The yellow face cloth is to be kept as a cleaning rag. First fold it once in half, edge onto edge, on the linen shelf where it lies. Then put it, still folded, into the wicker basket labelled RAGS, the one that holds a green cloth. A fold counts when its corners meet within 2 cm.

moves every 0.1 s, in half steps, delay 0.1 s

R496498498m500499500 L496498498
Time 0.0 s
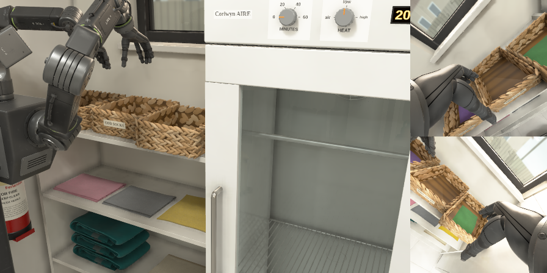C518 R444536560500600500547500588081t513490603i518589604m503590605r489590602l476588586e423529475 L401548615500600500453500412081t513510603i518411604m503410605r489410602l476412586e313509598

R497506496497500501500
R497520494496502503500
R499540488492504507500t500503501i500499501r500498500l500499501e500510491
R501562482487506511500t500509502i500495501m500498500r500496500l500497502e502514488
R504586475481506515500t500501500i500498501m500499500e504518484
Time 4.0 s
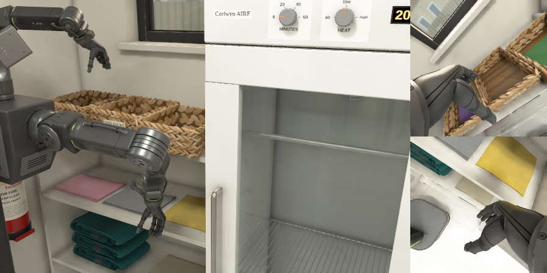C518 R447681548459583461546555570061t513502605i517576606m503577605r490577602l477578591e463583492 L401548615500600500453500412081t513510603i518411604m503410605r489410602l476412586e313509598

hold
R496498500
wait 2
R497500501
R501502514504496497500
R508508545514488494500
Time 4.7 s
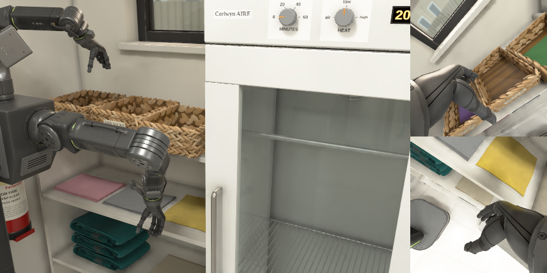C518 R447681548459583461546555570061t513502605i517576606m503577605r490577602l477578591e463583492 L401548615500600500453500412081t513510603i518411604m503410605r489410602l476412586e313509598

R514514587529478488500
R523516626543470480500e497586519
R536514651553468474500e486612517
R552512653558476468500e470628509
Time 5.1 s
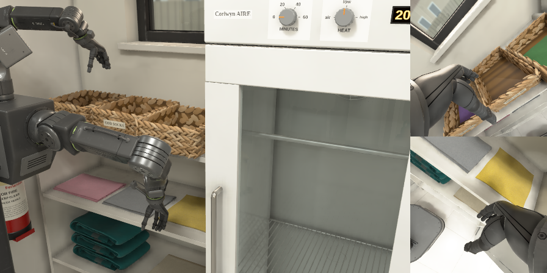C518 R449683558466588467542546578061t513502605i517576606m503577605r490577602l477578591e463591494 L400548615500600500453500412081t513510603i518411604m503410605r489410602l476412586e313509598

R570508631557486462500e453630499
R583508590549498460500e440622488
R588510547536508463500e435604481
R582514512525514470500e441582479
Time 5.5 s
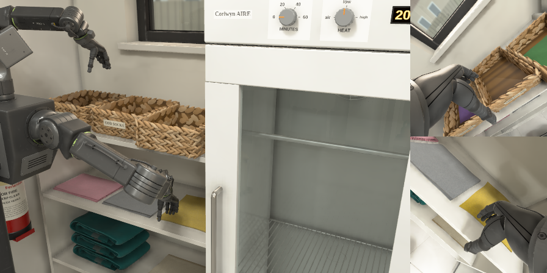C518 R461685586488599496535508593062t513502605i517576606m503577605r490577602l477578591e457612495 L401548615500600500453500412081t513510603i518411604m503410605r489410602l476412586e313509598

R559512496514512478500e455556482
R533508493508508486500
hold
hold
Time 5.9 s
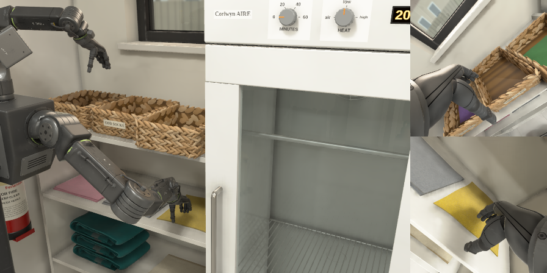C518 R473687587502600507541492591062t513502605i517576606m503577605r490577602l477578591e449623493 L401548615500600500453500412081t513510603i518411604m503410605r489410602l476412586e313509598

R498498499
hold
hold
R498504504497502501500
R500512509497504501500
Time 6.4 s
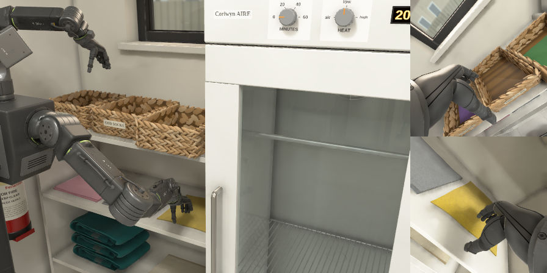C518 R474687587504600508541491591062t513502605i517576606m503577605r490577602l477578591e448624492 L401548615500600500453500412081t513510603i518411604m503410605r489410602l476412586e313509598

R500524516495506502500
R503532520494508503500
R504536522492508502500
R503538520492506502500
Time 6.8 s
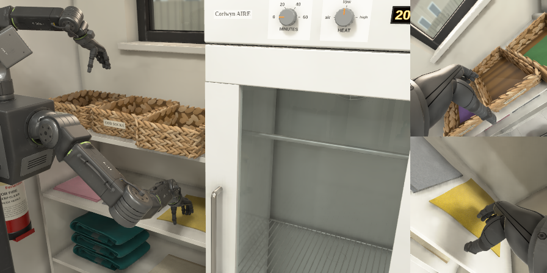C518 R474691590502600505544494590062t513502605i517576606m503577605r490577602l477578591e447627496 L401548615500600500453500412081t513510603i518411604m503410605r489410602l476412586e313509598

R500532513494504503500
R499526506
R497518501497502501500
R497512501
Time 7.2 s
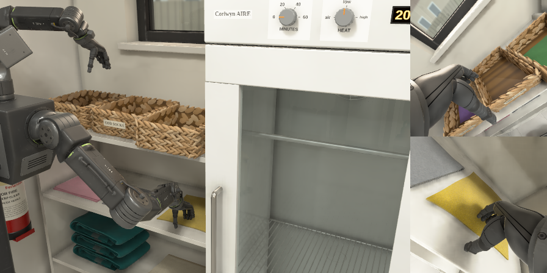C518 R475697592500600501547499588062t513502605i517576606m503577605r490577602l477578591e446632501 L401548615500600500453500412081t513510603i518411604m503410605r489410602l476412586e313509598

R496506498498500499500
Ri501501500
hold
hold
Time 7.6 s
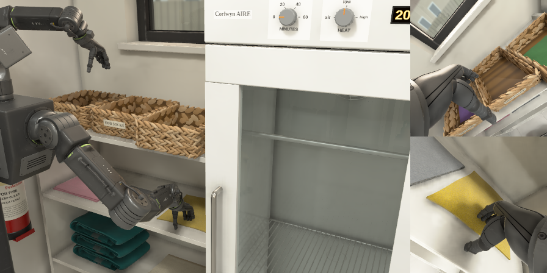C518 R475698592501600501547499588062t513502605i517576606m503577605r490577602l477578591e446632502 L400548615500600500453500412081t513510603i518411604m503410605r489410602l476412586e313509598

hold
Ri501501499m500500501
hold
R497502494
R491502486
R488500475
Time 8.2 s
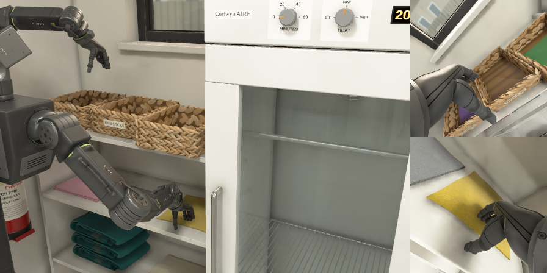C518 R475698592501600501547499588062t513502605i518577605m504577605r490577602l477578591e446632502 L400548615500600500453500412081t513510603i518411604m503410605r489410602l476412586e313509598

R485500465i500500501
R482502454503500499500i500499501
R479504450509500496500m499496501
R478508447515500492500
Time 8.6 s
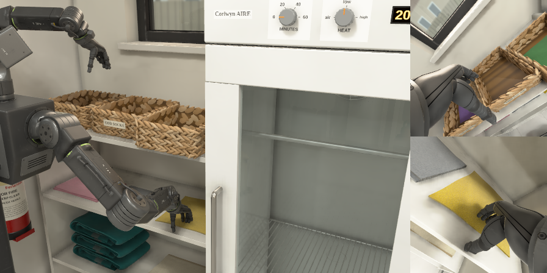C518 R473698587501600502547497588064t513502605i518577605m504579605r490577602l477578591e445631497 L401548615500600500453500412081t513510603i518411604m503410605r489410602l476412586e313509598

R478510452522500489500m500495500
R479514455528500486500i499499500m500495500
R482516458535500482500
R484516462538500480500m500495500
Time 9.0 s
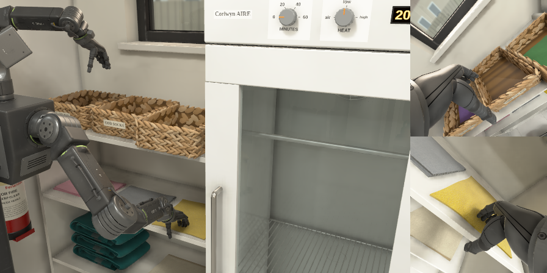C518 R470699580507599514546485587062t513502605i518577605m503578606r490577602l477578591e438631487 L400548615500600500453500412081t513510603i518411604m503410605r489410602l476412586e313509598

R487516466539500478500
R488516468539500478500
R490518472539500478500
R490518476539500478500
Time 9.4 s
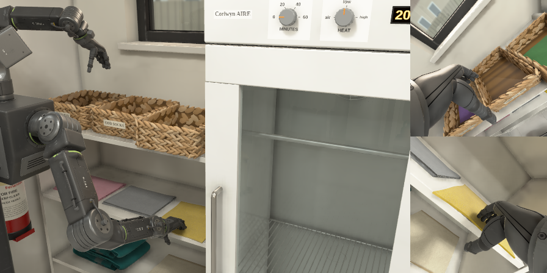C518 R469702575518592536543460581061t513502605i517576605m503576606r490577602l477578591e423637481 L400548615500600500453500412081t513510603i518411604m503410605r489410602l476412586e313509598

R491518479538502480500m500497499
R492516482535502481500i501500500
R492512485529502484500
R493508487522500489500
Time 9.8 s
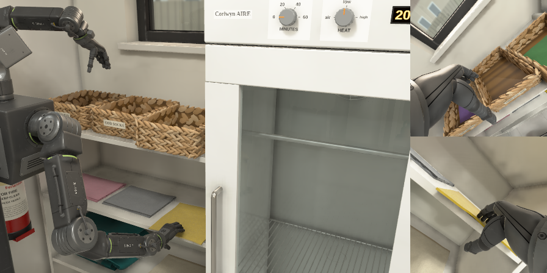C518 R468704573530577557536436568062t513502605i518577605m503576605r490577602l477578591e411643483 L400548615500600500453500412081t513510603i518411604m503410605r489410602l476412586e313509598

R493502492514500491500
R496494495
R491486500i500499500m501498500
R483480507
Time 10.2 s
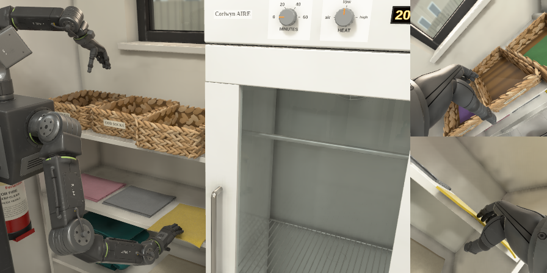C518 R467704572533571562533429563061t513502605i518577605m503575605r490577602l477578591e408646485 L401548615500600500453500412081t513510603i518411604m503410605r489410602l476412586e313509598

R467480514m500501501
R451484524m500502500
R441490530
R435494533
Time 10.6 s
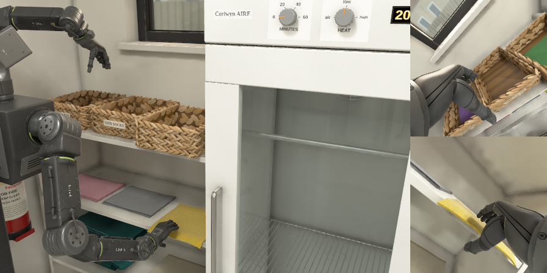C518 R462702574533571562533429563061t513502605i518576605m504575605r490577602l477578591e404646484 L401548615500600500453500412081t513510603i518411604m503410605r489410602l476412586e313509598

R440498531
R450498525
R466498516
hold
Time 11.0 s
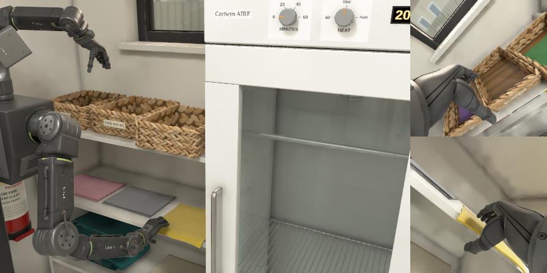C518 R453701579534571562533429563061t513502605i518576605m504576605r490577602l477578591e396648486 L400548615500600500453500412081t513510603i518411604m503410605r489410602l476412586e313509598

hold
hold
hold
R498504499
R497508501
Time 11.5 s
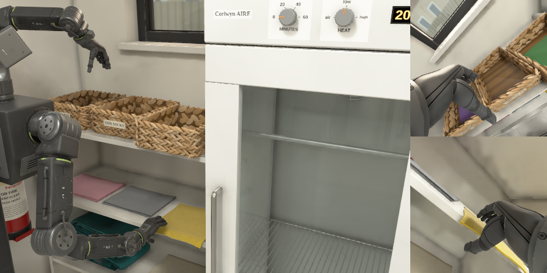C518 R451701580533571562533429562061t513502605i518576605m504576605r490577602l477578591e395648486 L401548615500600500453500412081t513510603i518411604m503410605r489410602l476412586e313509598

R496512500
R497514501
R498514499
R498512499t500502500i500497500m500498500r500497500l500498501
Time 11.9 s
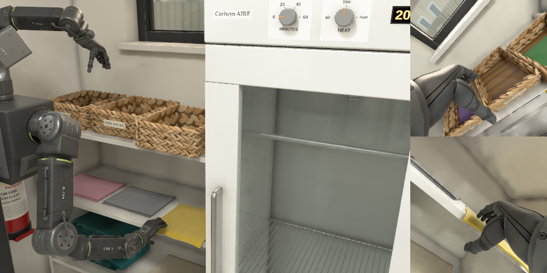C518 R451703580533571563533429562061t513502605i518576605m504576605r490577602l477578591e395648487 L401548615500600500453500412081t513510603i518411604m503410605r489410602l476412586e313509598

R498506499t500504500i500498500m500499500r500493500l500497501
R500500500t500509500i499495500m500497500l500494501
R499496502t500503500i500495500m500496500r500497500l500497500
R499494502t500503500i500497500m500498500r500496500l500496500
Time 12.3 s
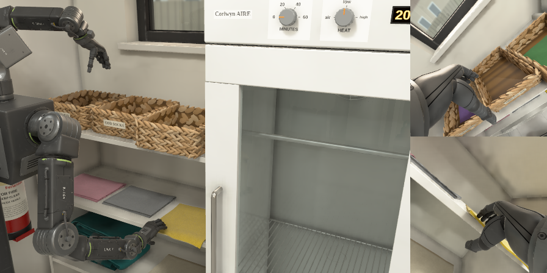C518 R451704580533570563533429562054t513508605i518574605m504574605r490572602l477573592e395649488 L400548615500600500453500412081t513510603i518411604m503410605r489410602l476412586e313509598

R499494502t500508499i500493500m500496500r500495500l500496500
R501494503t500504500i500495500m500496500l500496500
R501494503t500503500i500495500m500495500r500497500
R501494503t500503500i500495500m500495500r500495500l500496500
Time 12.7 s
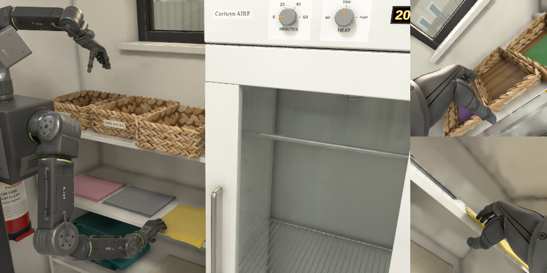C518 R452704581533571562533429562045t513513604i518570605m504570605r490568602l477568592e395649488 L401548615500600500453500412081t513510603i518411604m503410605r489410602l476412586e313509598

R499492502i500495500m500495500
R497492501t500504500i500495500m500495500r500495500l500495500
R498492499t500503500i500495500m500495500r500496500
R498492499t500503500i500495500m500495500r500495500l500495500
